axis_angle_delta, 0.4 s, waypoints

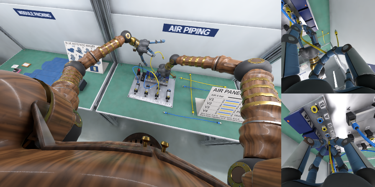R 774 9 106, 12 33 -94, -43 87 25, 26, tips 0 -21 179, 21 0 179, 1 24 180, -21 0 179. L 843 90 307, 28 -75 -60, 88 45 -16, 0, tips 0 8 163, 116 0 177, -2 -9 164, -129 0 171. Base. Camera 104 19 871, 49 13 -86, 25 -97 0

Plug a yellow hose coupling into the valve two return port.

right position: 0.2 -0.6 0.4; rotation: 0.25 0.97 0.02 0.2; gripper: 2.3; thumb: 0.0 0.0 -0.1; index: 0.0 0.0 0.0; middle: -0.1 -0.3 -0.1; ring: 0.0 0.0 0.1
left position: 0.0 0.0 0.0; thumb: 0.0 -1.8 -1.7; index: 0.1 0.0 0.0; middle: 0.1 2.8 -2.7; ring: 0.0 0.0 0.0
base: 0.0 0.0 0.0
